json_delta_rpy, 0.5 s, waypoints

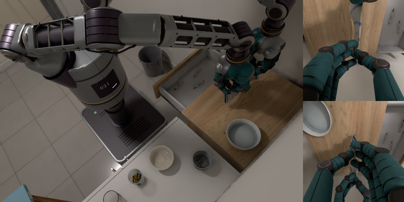R 668 427 315, 3 11 -99, -100 0 -3, 0, tips 0 -13 232, 37 4 233, 0 14 237, -37 0 233. L 671 608 301, 1 1 -100, -100 0 -1, 0, tips 0 12 232, 37 0 232, 0 -15 237, -37 0 231. Camera 924 -135 1220, -46 22 -86, 65 74 -15

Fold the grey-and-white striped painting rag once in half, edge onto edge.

{"right": {"position": {"x": -80.8, "y": -0.4, "z": -0.2}, "rotation": {"roll": -0.3, "pitch": 1.0, "yaw": 0.0}, "thumb": {"thumb_x": 0.0, "thumb_y": 11.5, "thumb_z": -5.5}, "index": {"index_x": 0.0, "index_y": -2.7, "index_z": -1.4}, "middle": {"middle_x": 0.0, "middle_y": -14.5, "middle_z": -6.0}, "ring": {"ring_x": 0.0, "ring_y": -1.7, "ring_z": -1.4}}, "left": {"position": {"x": -80.4, "y": 0.6, "z": 0.1}, "rotation": {"roll": -0.4, "pitch": 0.4, "yaw": 0.0}, "thumb": {"thumb_x": 0.0, "thumb_y": -13.9, "thumb_z": -6.3}, "index": {"index_x": 0.0, "index_y": 0.8, "index_z": -0.5}, "middle": {"middle_x": 0.0, "middle_y": 15.2, "middle_z": -5.7}, "ring": {"ring_x": 0.0, "ring_y": 0.5, "ring_z": -0.4}}}
